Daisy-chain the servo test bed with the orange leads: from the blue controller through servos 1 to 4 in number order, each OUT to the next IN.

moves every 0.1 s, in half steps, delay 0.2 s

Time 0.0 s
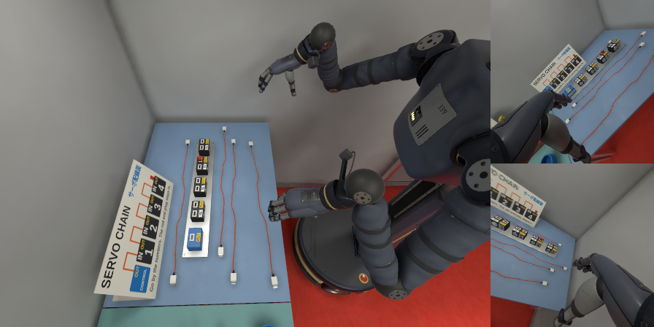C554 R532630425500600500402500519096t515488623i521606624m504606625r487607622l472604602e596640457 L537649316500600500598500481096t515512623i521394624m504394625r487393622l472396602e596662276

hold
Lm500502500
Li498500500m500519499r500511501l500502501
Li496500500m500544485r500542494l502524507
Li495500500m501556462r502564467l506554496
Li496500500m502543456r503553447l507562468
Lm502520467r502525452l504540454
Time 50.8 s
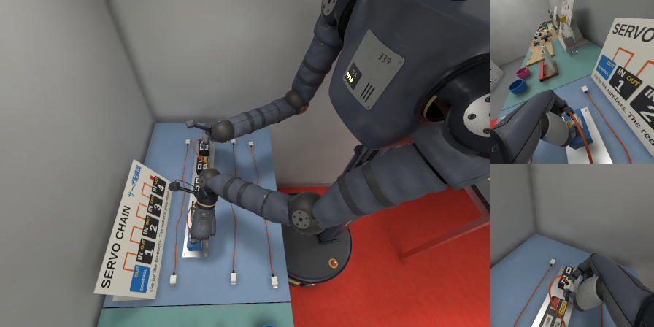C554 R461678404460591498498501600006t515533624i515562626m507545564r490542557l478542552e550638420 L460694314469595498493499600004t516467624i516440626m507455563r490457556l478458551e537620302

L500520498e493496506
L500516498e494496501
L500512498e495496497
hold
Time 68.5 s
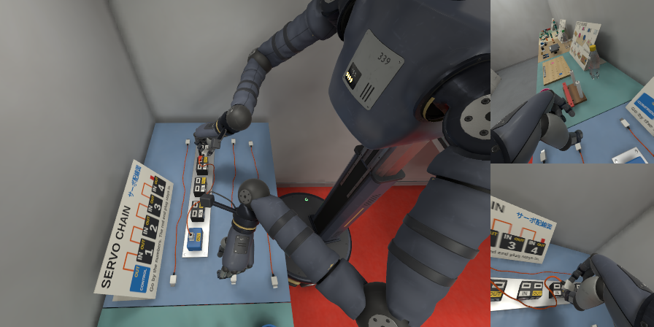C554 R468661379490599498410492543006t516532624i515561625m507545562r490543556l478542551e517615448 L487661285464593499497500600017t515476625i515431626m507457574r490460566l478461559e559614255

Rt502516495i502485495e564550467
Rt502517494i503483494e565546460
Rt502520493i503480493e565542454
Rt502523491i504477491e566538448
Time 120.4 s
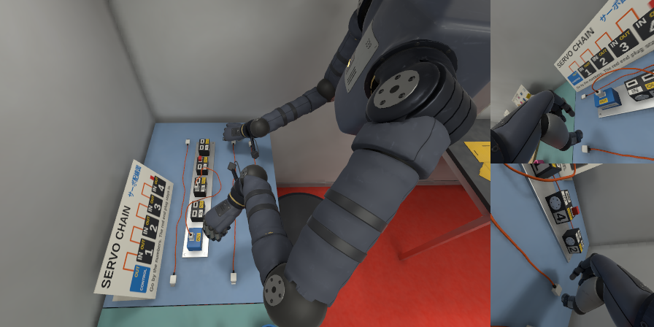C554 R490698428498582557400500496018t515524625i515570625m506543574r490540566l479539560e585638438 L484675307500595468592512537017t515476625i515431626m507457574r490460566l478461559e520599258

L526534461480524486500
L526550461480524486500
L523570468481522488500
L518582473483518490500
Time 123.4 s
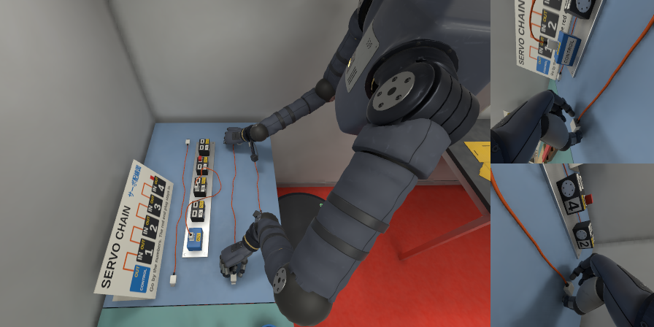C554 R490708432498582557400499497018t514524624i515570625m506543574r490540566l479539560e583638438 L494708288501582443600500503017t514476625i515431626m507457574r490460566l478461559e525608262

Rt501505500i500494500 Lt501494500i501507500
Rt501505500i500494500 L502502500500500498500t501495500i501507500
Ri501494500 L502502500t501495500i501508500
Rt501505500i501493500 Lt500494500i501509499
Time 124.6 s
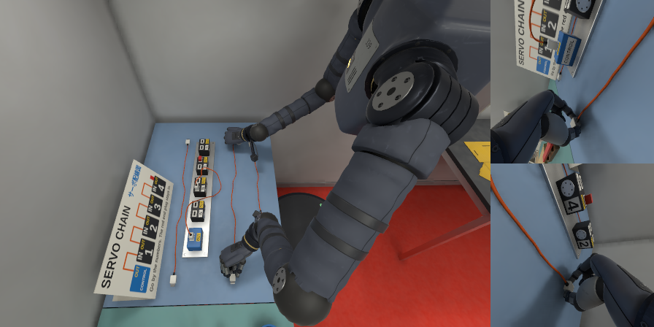C554 R490708432497582557400499497005t515532624i515560625m506544571r490540563l479539557e583638438 L493708288501582442600500503005t515467625i515438626m507456570r490460562l479460556e525608262

R500498500i503484494m500500497r500500497l500500498 L502498500m500500497r500499497l500500498
R500474500498504500500 L500474502502498501500
R498448499497508503500t501513496i502487495m500500497r500501497l500500498 L497448503503494505500t502486496i503516495m500500497r500499497l500499498
R493432497490516509500t501508498i501492498m500500497l500501498 L492432508508484508500t501491497i502511497m500500497l500499498e495468477
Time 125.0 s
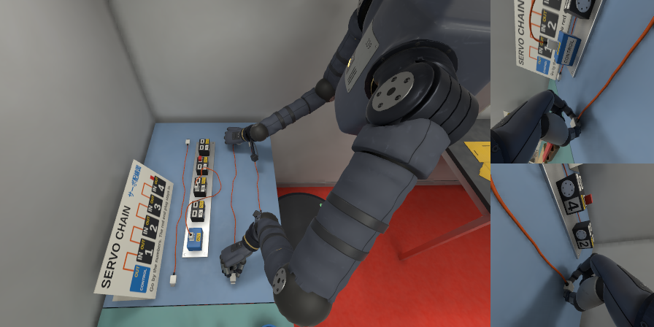C554 R490706432498582557400499498005t515532624i516560625m506544567r491540559l479540553e584638438 L494706288502582443600500503005t515467625i515439626m507456566r490459559l479460554e525606261

R489428496485526514500t501507498i500493498e503502497 L489428513513474513500t501489496i502513496r500499498e493470479
R486434495483530516500i501493498m500501498r499502499e491498504 L487434515516472517500t501487496i502514495m500499498l500499499e498478484
R485440495485530516500t501509498i501490497l500501500e484498504 L485442516516470517500t501485495i502516495r500499499l500499499e500484490
R480452494485528516500t501507499i501492498e476496503 L482454519516470515500t502483495i503517494r499499499
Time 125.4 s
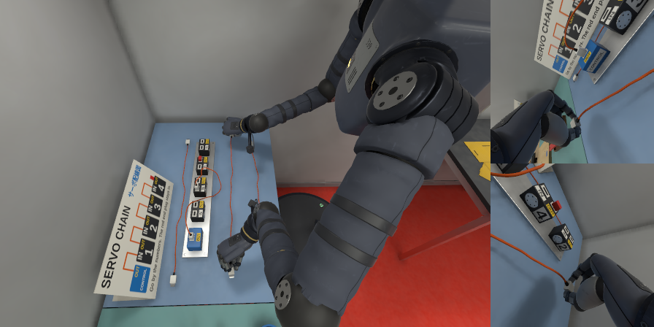C554 R488691431499588548402490515006t515532624i515561626m506544564r490541557l479541552e585638439 L491691291502587451598509520005t515468624i515439626m507456563r490458557l478459552e524600256

R479466490483528514500t501508498e476498495 L480464521514472517500t502482494i503517494
R479478490483530514500e479502480 L479478525514472517500t502485495i503515495
R477488489483530516500m500500501e477500481 L477490526516470517500t501490498i501510497r500499500
R476494487483528516500e473498488 L477494526516470517500t501492498i500509497
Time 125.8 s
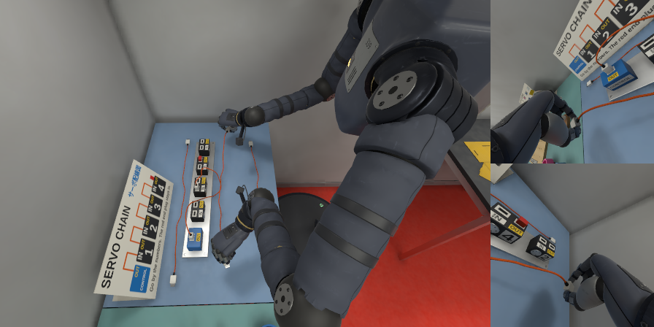C554 R484683429498592539408483535007t515531624i515561626m506545564r490543557l478541552e581637439 L488683295500592461590517540005t515467624i516439626m507455563r490458556l478458551e523599256

R476494487483528516500e475498479 L478494528516472517500t501491498m500500501r500500501l501500501
R477496489483530514500e480500468 L476496530514472517500
R477496489483530516500e482500465 L478496528514472515500
R477496489485528516500 L478496528516472517500
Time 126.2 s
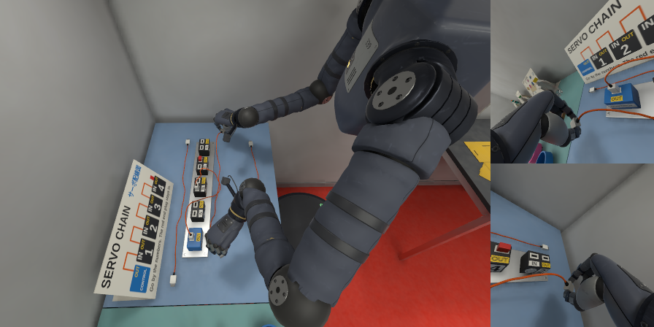C554 R478682425493597525423479560007t515532624i515561626m506545564r490543557l478541552e575637432 L481682302495596474574522564006t515468625i515439626m507455563r490457557l478458552e522605262

R479496488485528516500e477496479 L476494528516472517500
R479496488483528516500e471494490 L478494530516472517500
R476496487483528516500e474494484 L478496530516470517500
R477496489483530514500e474492477 L478496530516470517500
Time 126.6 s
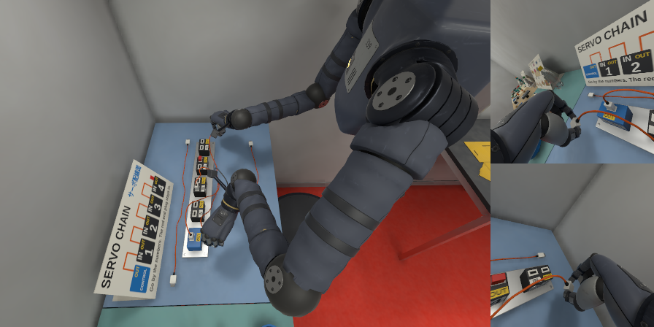C554 R474681423487598517439479576007t515532624i515561626m506545564r490543557l478541552e571637428 L477681308488598483558521579006t515468625i515439626m507455564r490457557l478458552e521608266

R479496488483530514500e471490490 L478496528516472517500
R478496487483528516500e466488504 L478496528516472517500
R478496487483528516500e465486508 L478496528514472517500
R479500488483528516500e465486508 L478496530514472517500
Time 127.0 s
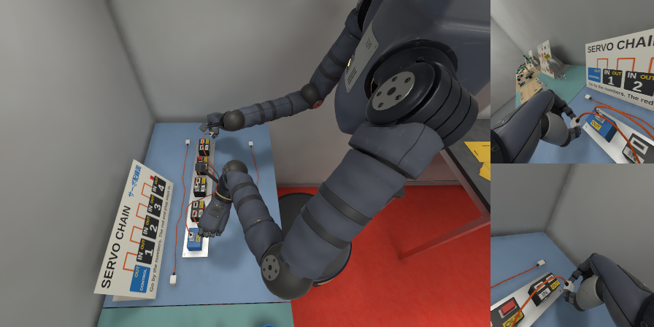C554 R468680419476597507463484591007t515532624i515561626m506545564r490543557l478541552e563634425 L471680316477597492533515593006t515468625i515439626m507455564r490457557l478458552e520614273

R479508488481528517500e464486506 L478496530516472517500
R481516490481530515500e468486503 L478496530516470517500
R483522490483528514500e469484499 L480496527516472517500
R488522493488520511500e477488499 L485496522511480514500
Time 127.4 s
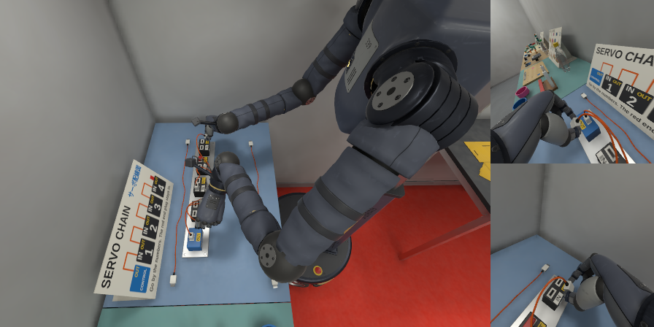C554 R463682416465594500486494599007t515532624i515561626m506545564r490543557l478541552e555631426 L465679322466594497510507599006t515468625i515439626m507455564r490457557l478458552e520618281

R493514496492514508500e487492499 L489498515508486508500e506514519
R498506499t501507498 Le509512512
R500502500498502500500
Rr500500501
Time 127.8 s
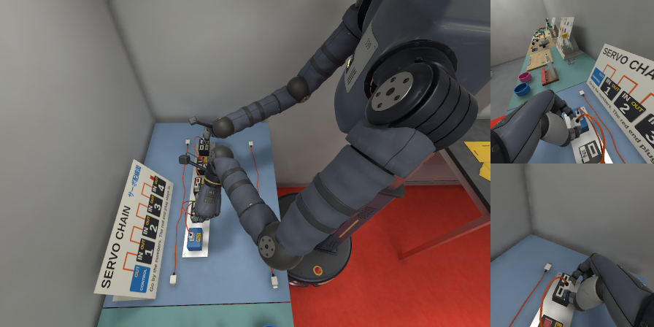C554 R460685415459591499497500600007t515532624i515561626m506545564r490543557l478541552e552629426 L462678326460592499498500600006t515468625i515439626m507455564r490457557l478458552e520621285

hold
hold
hold
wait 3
R488510501e482490500
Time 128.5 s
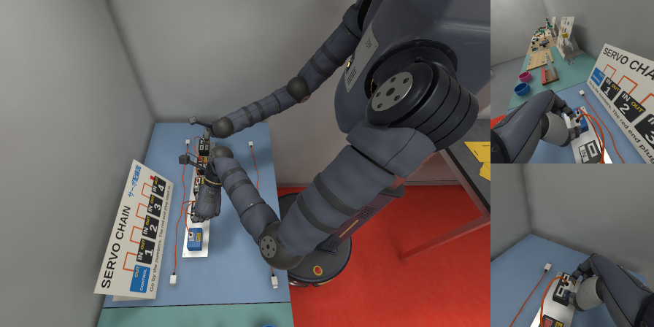C554 R461685415459591498497501600007t515532624i515561626m506545564r490542558l478542552e552629426 L463678326460592499498500600006t515468625i515439626m507455564r490457557l478458552e521621285

R473520500502502500500e463478498 Lt502490497i501508498
R467520499t501508498i501491497e455472492
R469518499t502510498i502490497m500500499r500500499e458472489
R482510500t502512497i502488496e476482493
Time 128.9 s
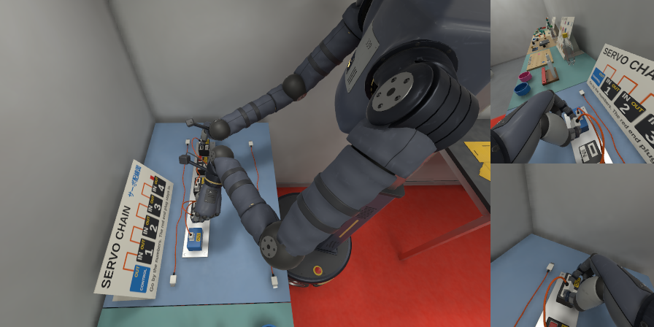C554 R456689415459591500498500600007t515532624i515561626m506545564r490542558l478542552e545625425 L463678326460592499498500600006t515467624i515438626m507455564r490457557l478458552e521621285

Rt502513496i502487496l500500499
Rt501512496i501489496m500500499r500501499
Rt501507498i501493498
hold
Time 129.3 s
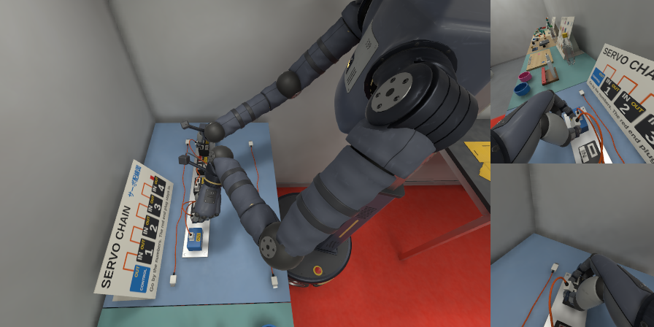C554 R453690415460591499498500600006t515532624i515561626m507545563r490542557l478542551e542623424 L462678326460592499498500600006t515467624i515438626m507455564r490457557l478458552e521621285

Rt501509498i501491497m500500501r500500501l500500501 Lt501492498i501510497
R500504498t501514496i502486495
R500506498t502515496r499500500e492494500
R498506499m500500499r500500499l501500500e490492502
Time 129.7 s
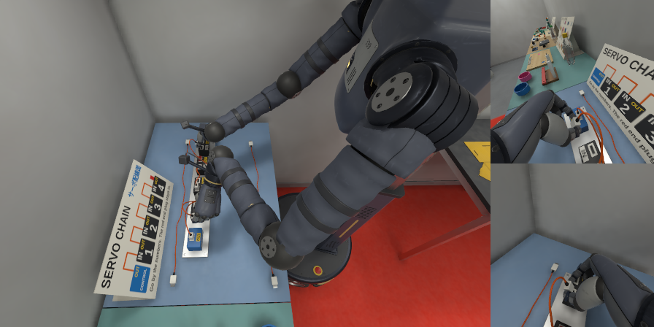C554 R453691415460592499498500600006t515532624i515561625m507545564r490543557l478542552e542623424 L462678326460592499498500600006t515467624i515438626m507455564r490457557l478458552e521621285

R500508500i502486495e493494504
R506504499e498498509
R511502502e503502514
R513502501t502516495i503484495e506504515
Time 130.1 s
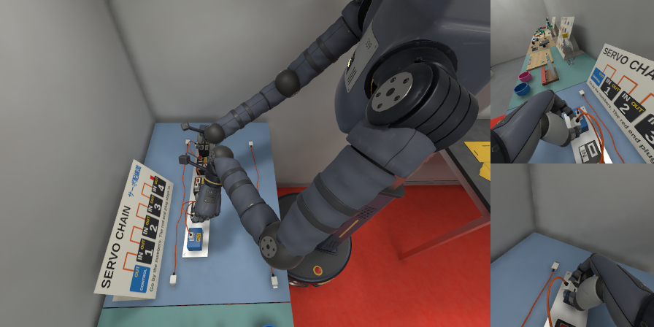C554 R453692415459591499498500600006t515532624i515561625m507545563r490543556l478542551e541622424 L462678326460592499498500600006t515468625i515438626m507455564r490457557l478458552e521621285

R515502501t501519493i503481493e506504515
R516502500t501522492i504478492
R516504500t501525490i504475489
Rt501527489i505472488l500500499
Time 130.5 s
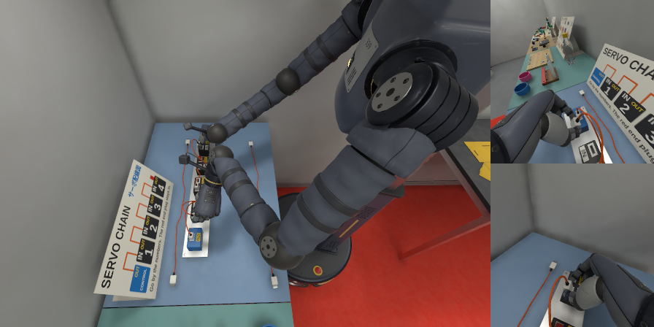C554 R456691415459591499498500600005t516533624i516561626m507545563r490543556l479542551e542623428 L462678326460592499498500600006t515468625i515438626m507455564r490457557l478458552e521621285

Rt502530487i504470485
hold
hold
hold
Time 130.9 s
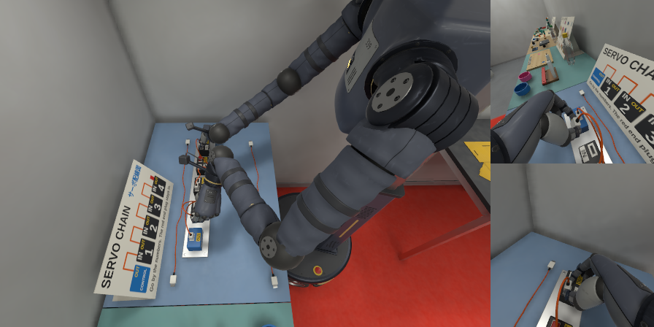C554 R457691415459591499498500600005t516533624i516560626m507545563r490543556l478542551e543623429 L462678326460592499498500600006t515468625i515438626m507455564r490457557l478458552e521621285

hold
hold
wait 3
R506504501
R508504500
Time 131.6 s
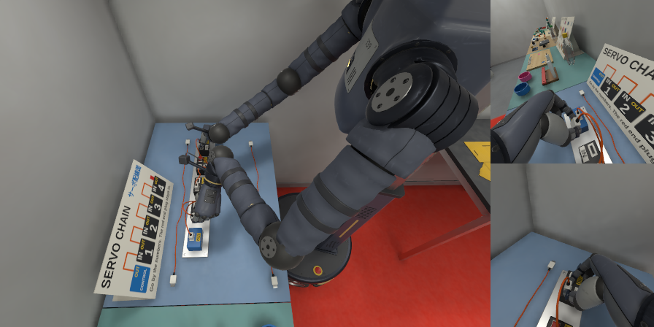C554 R457691415459591499498500600005t516533624i516560625m507545563r490543556l478542550e543623429 L462678326460592499498500600006t515468625i515438626m507455564r490457557l478458552e521621285

R508504500
hold
hold
hold
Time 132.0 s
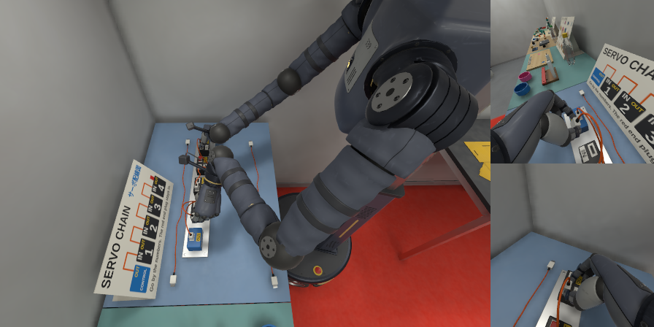C554 R457691415459591499498500600005t516533624i516560625m507545563r490543556l478542550e543623429 L462678326460592499498500600006t515468625i515438626m507455564r490457557l478458552e521621285

hold
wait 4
R506506501
R506508501
R506512501
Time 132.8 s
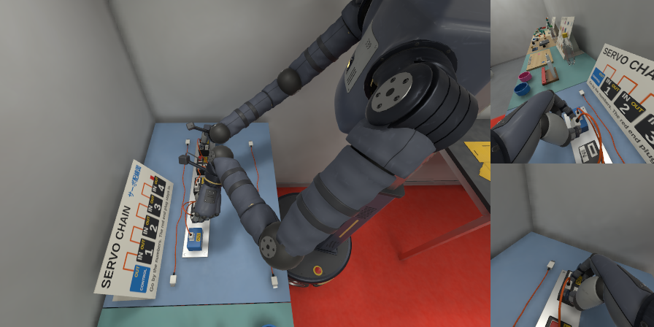C554 R457691415459591499498500600005t516533624i516560625m507545563r490543556l478542550e543623429 L462678326460592499498500600006t515468625i515438626m507455564r490457557l478458552e521621285

R506514501e496496499
R506518501e492494500
R504522501e491496498
R504524499e493496496
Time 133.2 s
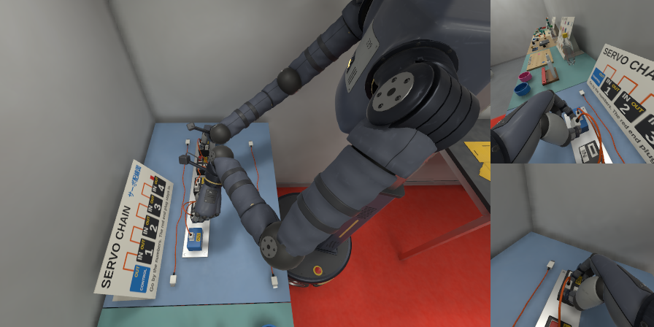C554 R458692415458591500498500600005t517533624i516560625m507545563r490543556l478542550e542622429 L463678326460591499498500600006t515468625i515438626m507455564r490457557l478458552e521621285

R506524501e495496495
R504516501e497498497
R504508501
R504504501t500529487
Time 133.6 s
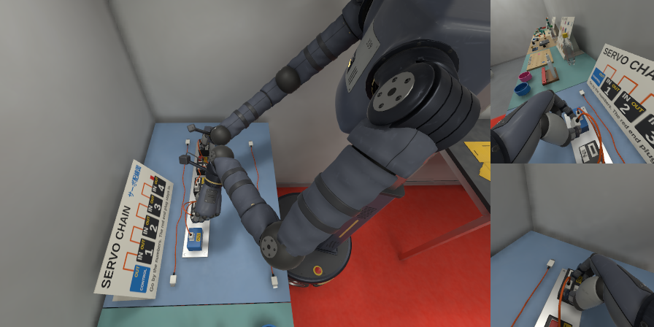C554 R458694415458591500498500600005t517533624i516560625m507545563r490543556l478542550e541622430 L463678326460591499498500600006t515468625i515438626m507455564r490457557l478458552e521621285

hold
hold
R500500500500500500500
hold
Lt500491497
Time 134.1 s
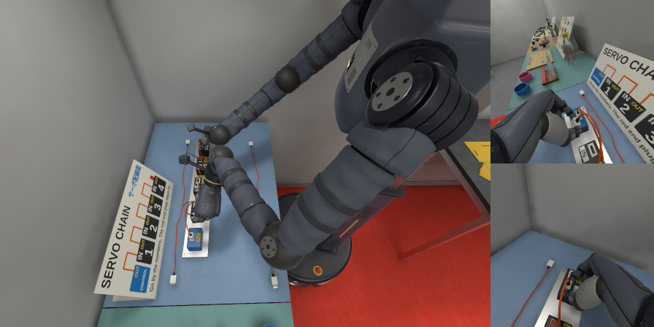C554 R458693415459591500498500600005t516533624i516560625m507545563r490543556l478542550e541622430 L463678326460592499498500600006t515468625i515438626m507455564r490457557l478458552e521621285

R502500500
hold
R500500500
hold
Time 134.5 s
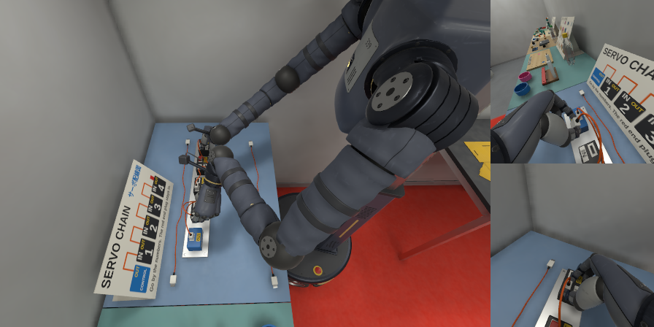C554 R457693415459591500498500600005t516533624i516560625m507545563r490543556l478542550e541622430 L462678326460592499498500600006t515468624i515438626m507455564r490457557l478458552e521621285

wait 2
Rt500520493i503480492
R504504501t500505499i501495499
R506506501t500499500i500501500
R506506501500500498500t500498500i500502500
Rt500497500i500503500
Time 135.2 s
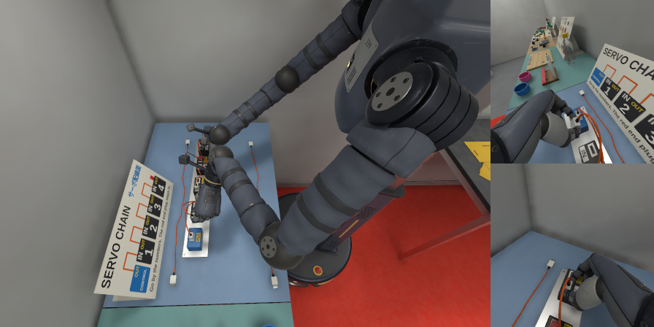C554 R458693415458591500498500600006t516532624i516561626m507545563r490543556l478542550e541622430 L462678326460592499498500600006t514468624i515438626m507455564r490457557l478458552e521621285

Rt500495500i500505500m500500501r500500501l500500501
Rt499495500m500499505r500499502l501498503
Rt499497500i499503500m500499504r500498506l500499504
Rm500499509r500499504l501498506
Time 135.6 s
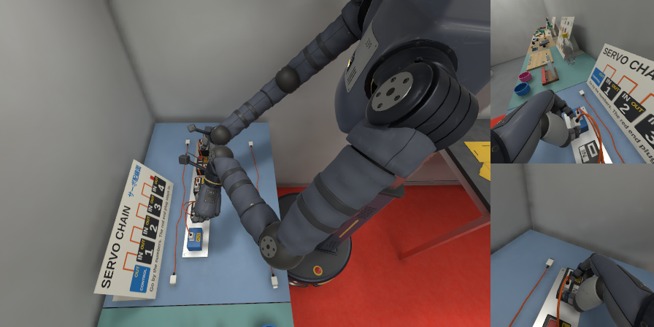C554 R458694415459591499498500600013t516528624i516565626m507545563r490543557l478541551e541622430 L462678326460592499498500600006t514468624i515438626m507455564r490457557l478458552e521621285

Rm500498505
Rm500498504r500498503l500499504
R500498500m500500502r500498504l500500502
R500496500l500500502
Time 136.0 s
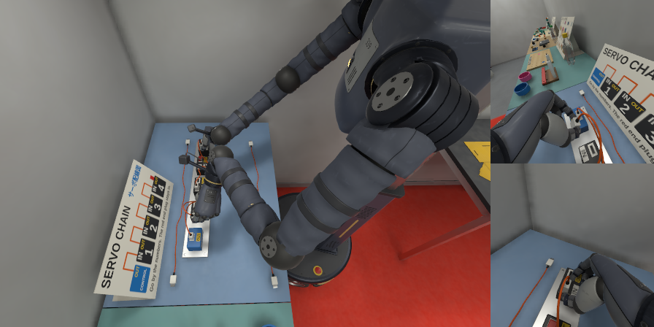C554 R458694415459591499498500600015t515526624i515567626m507542571r490541561l479539557e541622430 L462678326460592499498500600006t514468624i515438626m507455564r490457557l478458552e521621285

R500496500
R500496502m499501502r500501501
R502492501r500501501
R506488501
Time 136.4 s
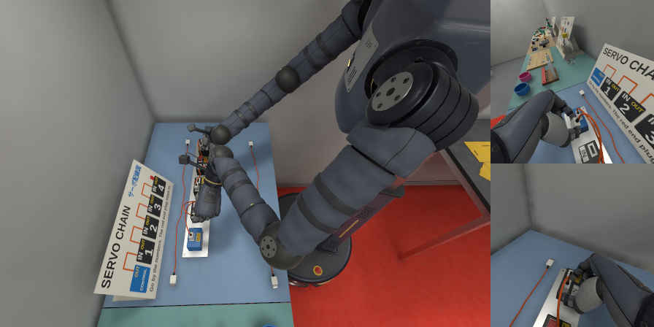C554 R458693415459591499498500600015t515526624i515567626m507543573r490539565l479539559e541622430 L462678326460592499498500600006t514468624i515438626m507455564r490457557l478458552e521621285

R510482500
R514476499
R516464500
R524454507
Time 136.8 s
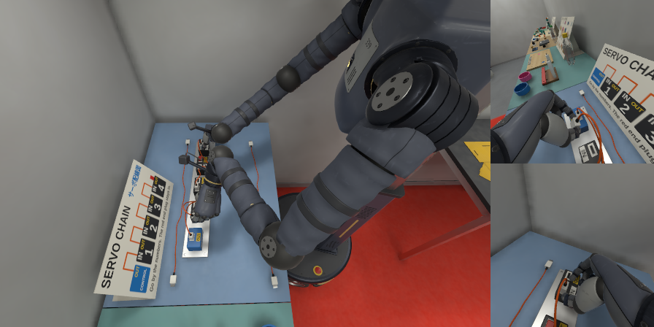C554 R459691415459591499498500600015t515526624i515568626m506543574r490540566l479539559e542622433 L462678326460592499498500600006t514468624i515438626m507455564r490457557l478458552e521621285

R542448523t500501500
R558450538e540506573
R569460550e547502579
R567474548
